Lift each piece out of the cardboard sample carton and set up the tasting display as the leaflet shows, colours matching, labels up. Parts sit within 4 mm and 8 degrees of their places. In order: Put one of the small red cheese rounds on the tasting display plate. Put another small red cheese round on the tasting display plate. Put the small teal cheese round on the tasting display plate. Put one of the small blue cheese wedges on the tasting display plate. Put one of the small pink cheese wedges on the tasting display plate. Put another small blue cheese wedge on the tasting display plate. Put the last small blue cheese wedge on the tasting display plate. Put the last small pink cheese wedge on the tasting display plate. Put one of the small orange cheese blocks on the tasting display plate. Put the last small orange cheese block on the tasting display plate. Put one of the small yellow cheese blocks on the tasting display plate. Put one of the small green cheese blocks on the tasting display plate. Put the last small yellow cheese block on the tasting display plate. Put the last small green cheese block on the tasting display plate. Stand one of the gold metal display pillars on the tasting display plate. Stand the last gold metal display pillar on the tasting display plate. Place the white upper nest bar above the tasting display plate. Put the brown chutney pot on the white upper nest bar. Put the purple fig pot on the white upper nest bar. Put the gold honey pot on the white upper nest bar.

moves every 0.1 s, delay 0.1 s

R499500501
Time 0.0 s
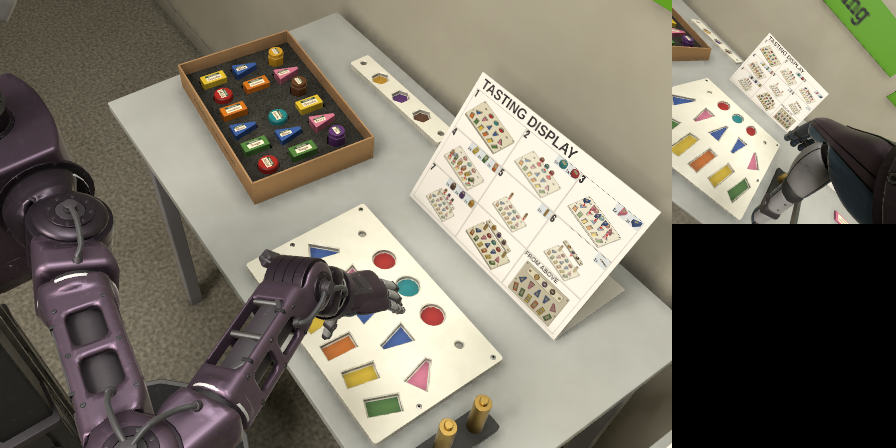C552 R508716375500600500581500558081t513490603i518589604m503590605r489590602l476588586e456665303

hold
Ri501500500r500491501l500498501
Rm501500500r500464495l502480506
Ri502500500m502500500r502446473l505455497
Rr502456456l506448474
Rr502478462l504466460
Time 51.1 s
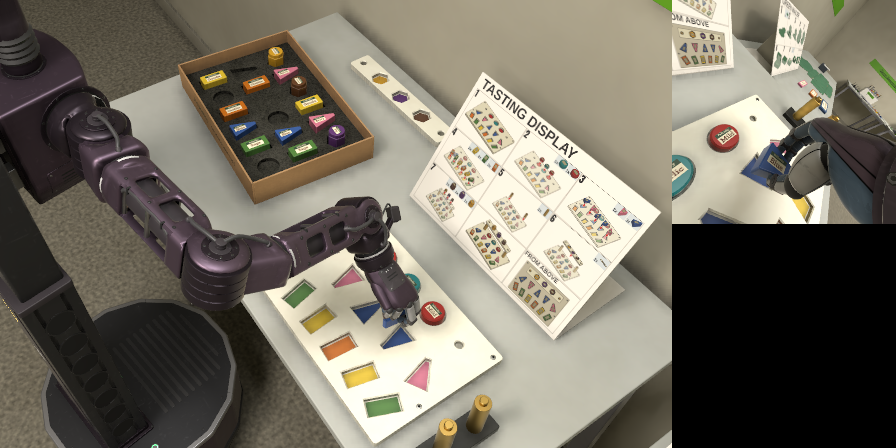C552 R528767406500600501564501423022t513522604i521558605m506555604r492536547l482535543e461701385

R500514499500505500500
R499508501
R499506501
R499504501
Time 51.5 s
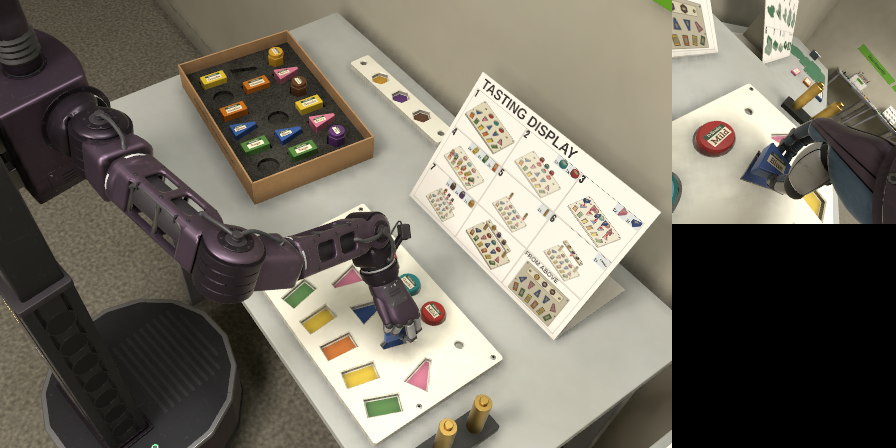C552 R529774404500600501556501417022t513522604i521558605m506555604r492536547l482535543e464703388

hold
R499500501
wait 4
R499499502
hold
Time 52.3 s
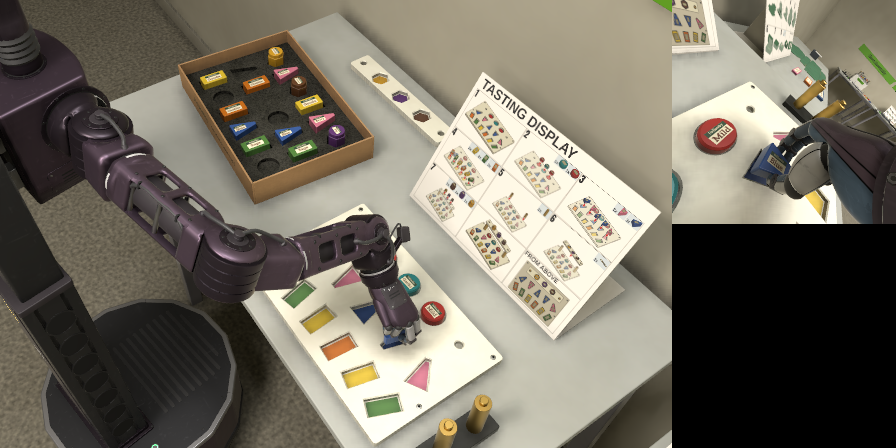C552 R529775404500600501556501417022t513522604i521558605m506555604r492536547l482535543e464703388

hold
hold
R498504500501501500500
R497508499
R497510499501501499500
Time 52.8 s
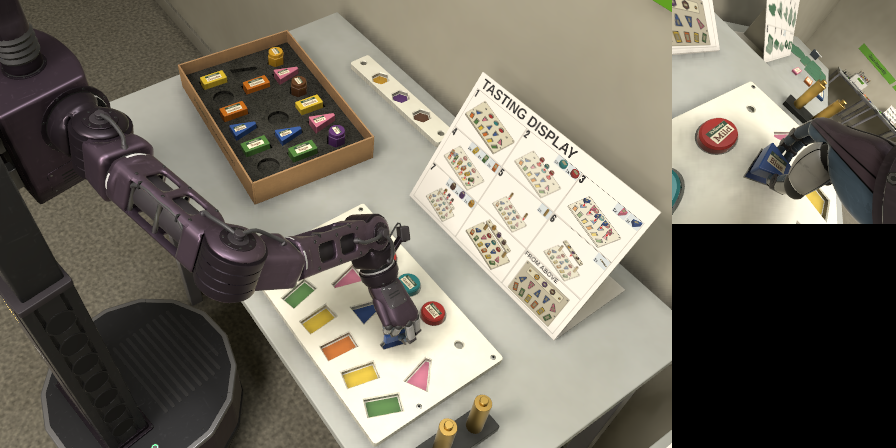C552 R529776404500600501556501417022t513522604i521558605m506555604r492536547l482535543e464703388

R498510500
R499508501
R499505501
R499502501
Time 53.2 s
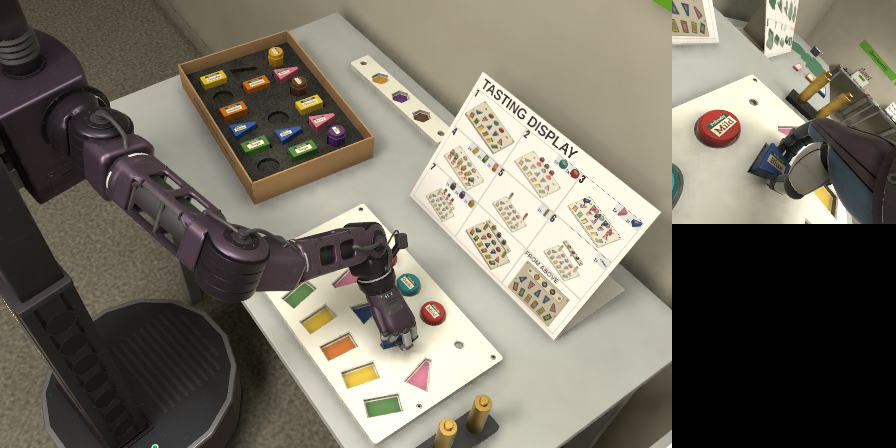C552 R528780404501600502555501417022t513522604i521558605m506555604r492536547l482535543e465703389

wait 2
Rt501509498i499495499m500498499
R499499501t499500500i500499500m500499500
Rt500498500i500502500m500502500
R500497500t500496500i500504500m500504500
R499486501t500489500i500510500m500512500r500500501l500500501
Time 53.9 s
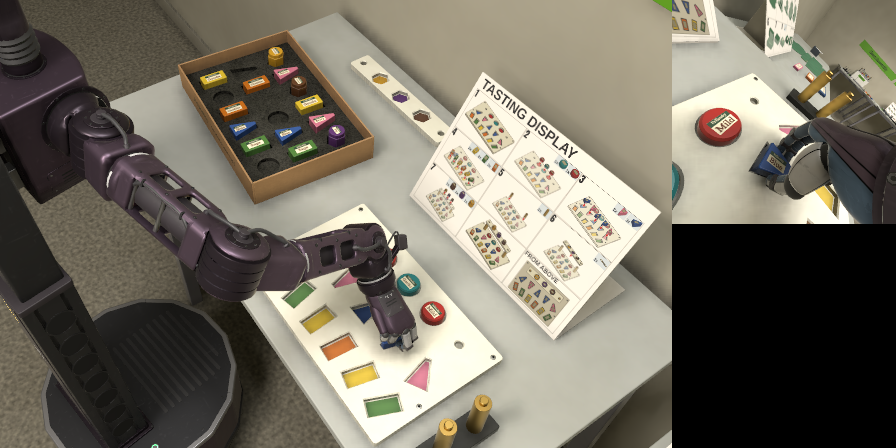C552 R528780404501600502555501417025t513520605i521560605m506556605r492536547l482535543e465703389

R499474502500499500500t500477499i500522499m500523500r500499504l501498502
R497470505500493500500t500480500i500518500r500499503l500499504
R496472509500486500500i499511500r500499505l500499503
R495475514500482500500t499496500m499505500r500499504
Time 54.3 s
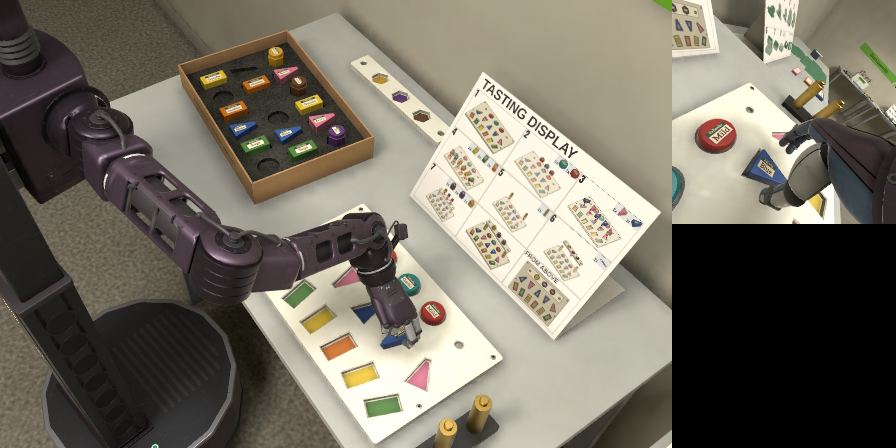C552 R528772405501600502558501419062t513502605i521578605m506576605r492535550l482533545e462702386

R494479520500481500500r500499504l500500501
R492485525499481500500r500500502l500500501
R490490529499480500500r500500502
R489494532500480500500l501500501
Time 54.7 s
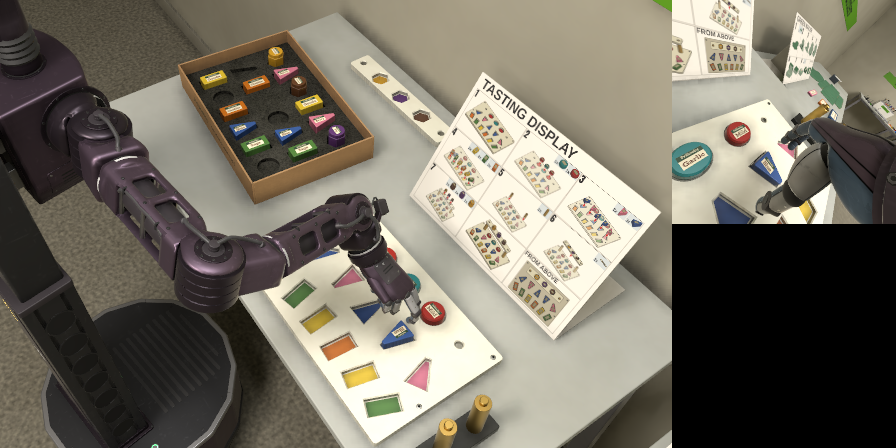C552 R525763414500600501580501439070t512498605i520581606m505580605r492534555l482533547e458700382

R488497535500480501500l501500501
R488499537500481500500l500500501
R487500539500481500500l500500501
R486500542500480500500l500500501
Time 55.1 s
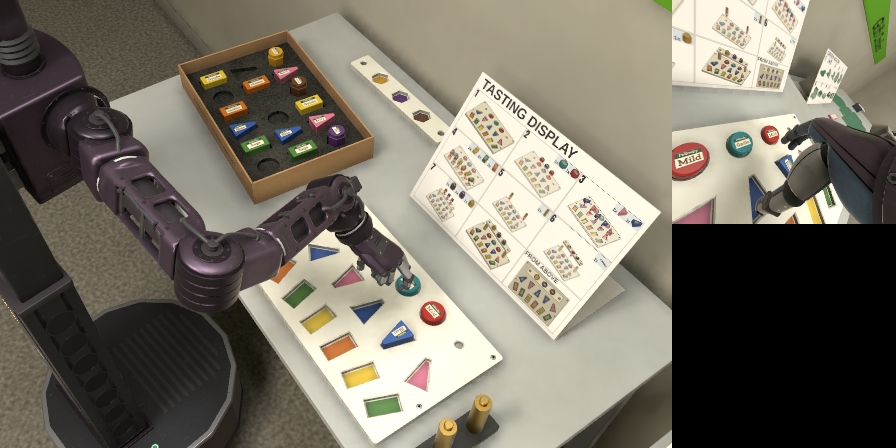C552 R520762428500600501593500464070t512498605i520581606m505581605r492534556l482533548e459700383

R485500544500480500500l500500502
R484500547500481500500l500500501
R483500551500481500500
R483499553500482500500
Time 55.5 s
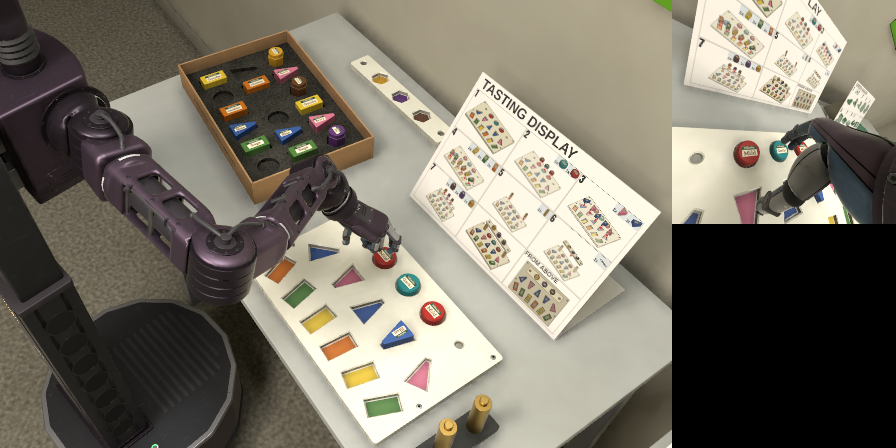C552 R514762446500600500600500491070t512498605i520581606m505581605r492534556l482533550e465702389

R482500554500483500500
R481500555500484500500
R481500555500485500500e524505534
R481499556500487500500
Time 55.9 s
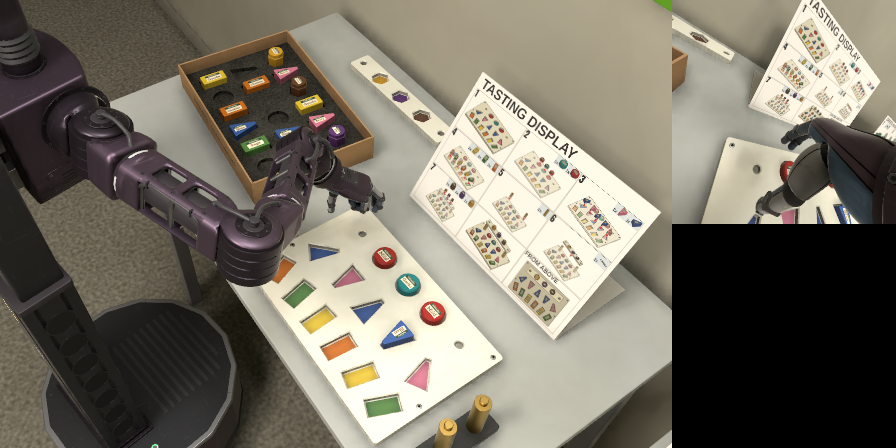C552 R507762468500600500599500515070t512498605i520581606m505581605r492534556l482533550e474705401

R482499555501489500500
R481500555501490500500
R482500555500491500500e518502547
R481499555500492500500e516493553
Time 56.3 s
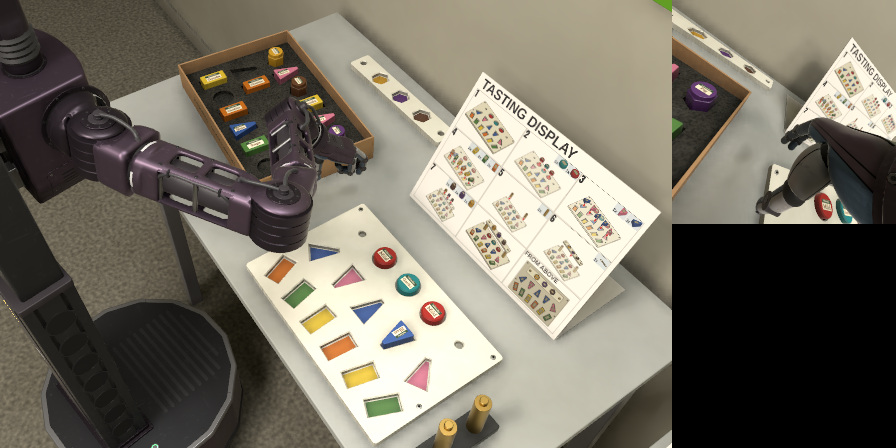C552 R500762488500600500596500529070t512498605i520581606m505581605r492534556l482533550e481707414

R481499555500493500500e513484556
R481499554500494500500e509480557
R481499554500494500500
R481499554501495500500
